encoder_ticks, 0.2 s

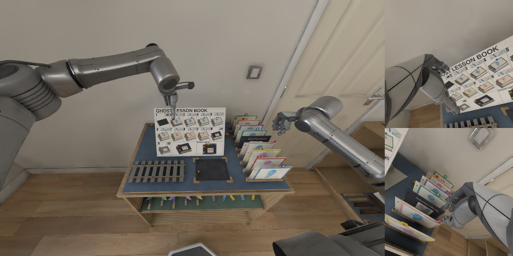R joints -2 67 9 120 51 -76 35, 528 -557 1021, 1 -2 -100, 98 -19 1, 18, tips 16 33 134, 25 68 135, 6 68 135, -11 69 132. L joints 95 34 -73 84 -115 80 -109, 674 -36 1125, 0 0 -100, -100 0 0, 104, tips 9 10 133, 25 -112 135, 6 -113 135, -11 -113 131. Torso joints 771. Base. Head -12 41. Camera 138 -20 1477, 73 -15 -67, -20 -98 0
2025,2814,2152,3418,2623,1179,2445,18,16,33,134,25,68,135,6,68,135,-11,69,132,3131,2438,1216,3002,735,2957,813,104,9,10,133,25,-112,135,6,-113,135,-11,-113,131,771,0,0,2048,1914,2520

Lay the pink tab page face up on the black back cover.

2029,2803,2152,3417,2630,1172,2441,19,16,32,134,25,67,135,6,68,135,-11,69,132,3132,2438,1217,3001,736,2958,813,104,9,10,133,25,-112,135,6,-113,135,-11,-113,131,770,0,0,2048,1914,2520
